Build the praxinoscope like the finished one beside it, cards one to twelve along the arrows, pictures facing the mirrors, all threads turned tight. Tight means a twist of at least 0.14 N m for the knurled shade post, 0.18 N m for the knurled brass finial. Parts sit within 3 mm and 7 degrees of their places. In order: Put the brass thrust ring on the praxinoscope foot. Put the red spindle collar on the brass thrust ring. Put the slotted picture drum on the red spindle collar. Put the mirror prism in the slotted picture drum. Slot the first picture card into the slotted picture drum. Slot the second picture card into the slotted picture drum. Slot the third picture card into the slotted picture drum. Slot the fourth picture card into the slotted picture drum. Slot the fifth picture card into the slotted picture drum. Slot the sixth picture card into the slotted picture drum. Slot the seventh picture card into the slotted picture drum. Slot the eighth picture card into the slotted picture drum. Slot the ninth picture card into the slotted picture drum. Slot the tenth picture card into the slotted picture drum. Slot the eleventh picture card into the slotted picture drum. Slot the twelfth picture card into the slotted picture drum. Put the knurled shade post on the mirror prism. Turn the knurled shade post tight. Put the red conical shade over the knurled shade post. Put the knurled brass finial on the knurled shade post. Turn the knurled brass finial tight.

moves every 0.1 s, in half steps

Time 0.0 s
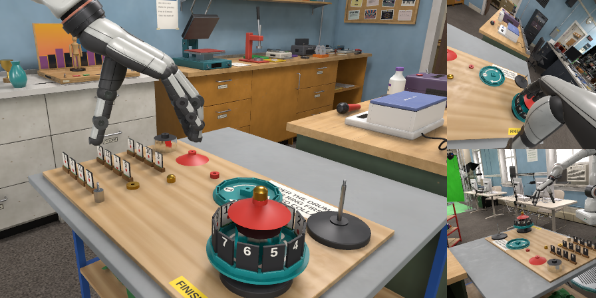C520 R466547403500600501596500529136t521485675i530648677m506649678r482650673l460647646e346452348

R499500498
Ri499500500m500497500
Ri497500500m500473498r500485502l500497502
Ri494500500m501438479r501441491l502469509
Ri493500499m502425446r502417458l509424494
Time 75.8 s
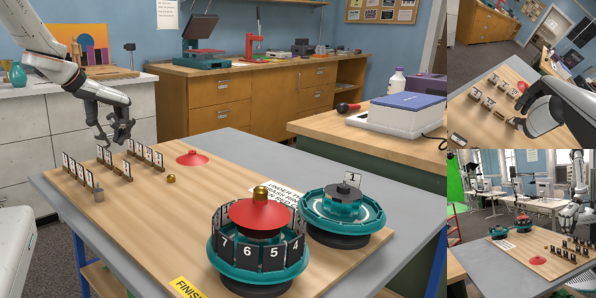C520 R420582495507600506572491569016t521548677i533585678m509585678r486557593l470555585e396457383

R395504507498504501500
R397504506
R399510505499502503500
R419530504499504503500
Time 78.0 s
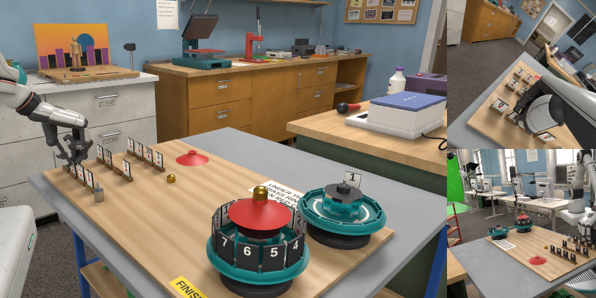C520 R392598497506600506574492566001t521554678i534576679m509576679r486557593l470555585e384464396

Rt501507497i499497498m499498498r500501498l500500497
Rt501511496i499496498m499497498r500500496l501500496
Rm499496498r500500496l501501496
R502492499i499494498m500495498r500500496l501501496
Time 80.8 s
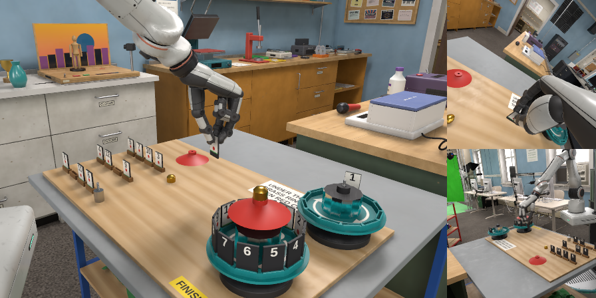C520 R499567463506600504583493555000t521556676i533576678m509577678r486560580l469559572e410454370

R604484467501504497500
R602484466499506498500
R602486466
R603486465501504497500
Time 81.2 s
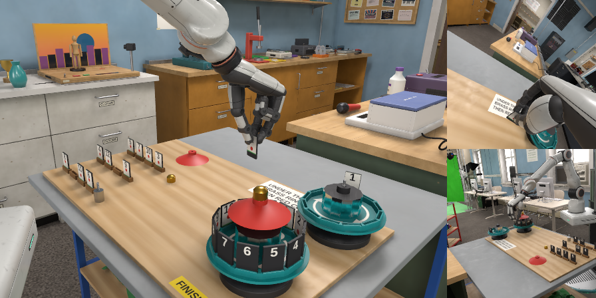C520 R522565456506600504585493552000t521556676i533576678m509577678r486560580l469559572e419457373

R601486464501504497500
R599486465501506497500
R602486466
R600486467499504498500
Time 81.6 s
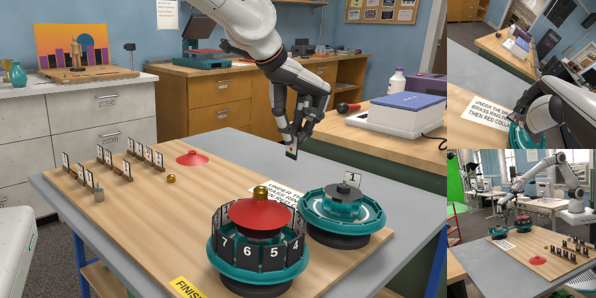C520 R545562449506600504586493550000t521556676i533576678m509577678r486560580l469559572e431462375

R602486466499504498500
R602486466501506497500
R599486465
R597488466501504497500
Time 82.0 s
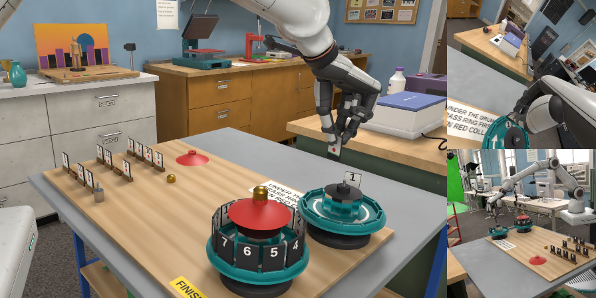C520 R567559441506600503588493547000t521556676i533576678m509577678r486560580l469559572e444471376

R598496468501506497500
R591514471501506497500
R561550480
R530576489501502497500
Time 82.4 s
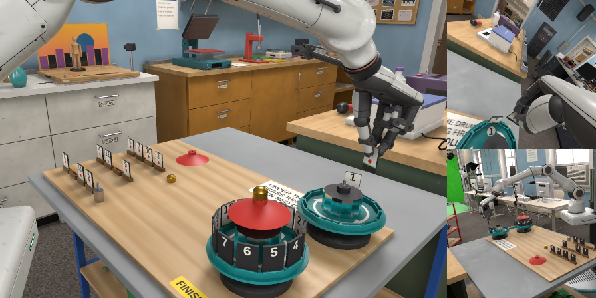C520 R584566436505600503589494545000t521556676i533576678m509577678r486560580l469559572e458483377

R509576495
R500556500
R496538500
R496522500
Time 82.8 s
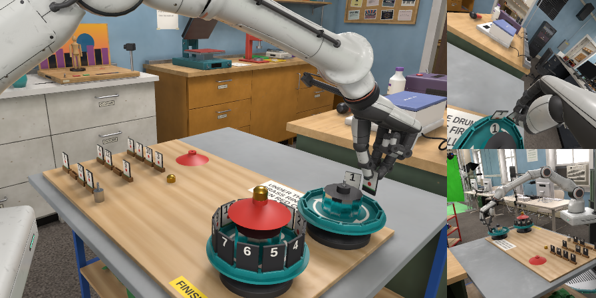C520 R585578436506600503589493544000t521556676i533576678m509577678r486560580l469559572e461487378

R497510499
R497506499
hold
hold
hold
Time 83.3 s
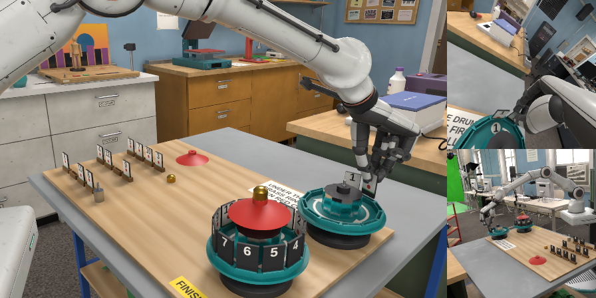C520 R585579436507600503589492544000t521556676i533576678m509577678r486560580l469559572e461488378

R497504499498502501500
R498512501496502502500
R498518501
R498518501498496501500
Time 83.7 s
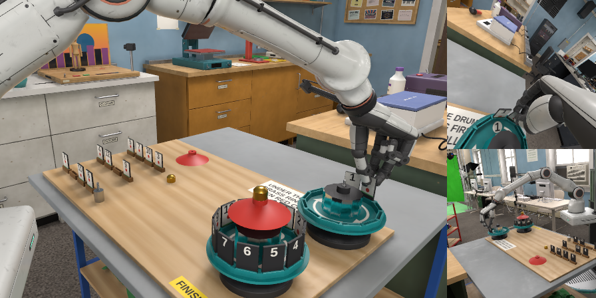C520 R585582436506600502590494543000t521556676i533576678m509577678r486560580l469559572e462489379

R492510506500486500500
R489502513500474500500
R486498516500466500500
R484498517502466499500
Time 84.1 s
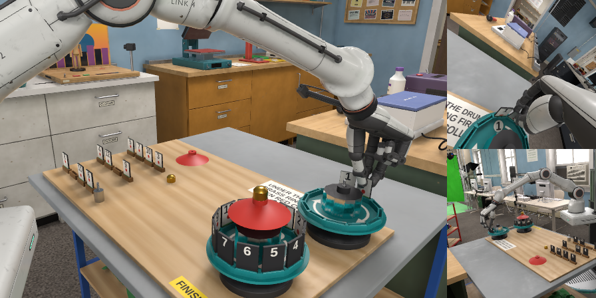C520 R583584439505600501581495558000t521556676i533576678m509577678r486560580l469559572e463491378

R483498515503466501500
R480498515503466501500
R480498515503466501500
R481498512503468501500
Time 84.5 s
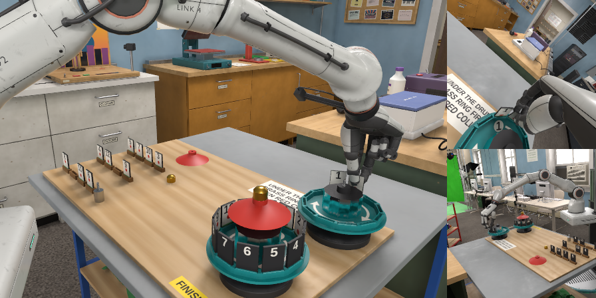C520 R579584443505600503563494577000t521556676i533576678m509577678r486560580l469559572e465493378

R489498505501480502500
hold
hold
hold
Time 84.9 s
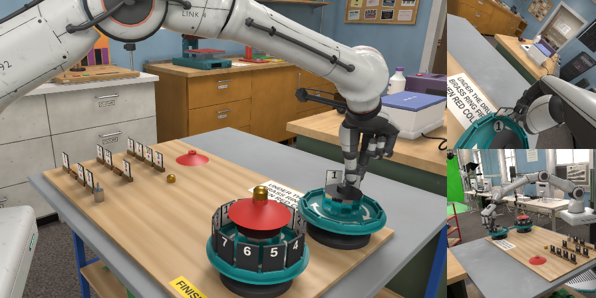C520 R578584444504600504556494583000t521556676i533576678m509577678r486560580l469559572e467495377

Rt501507498i499496499m499496498r500501499
Rt500503499i500499499m500499499
Rt500499500i500501500m500501500r500499500
Rt500499500m500501500r500499500
Rt500498500i500502500m500502500
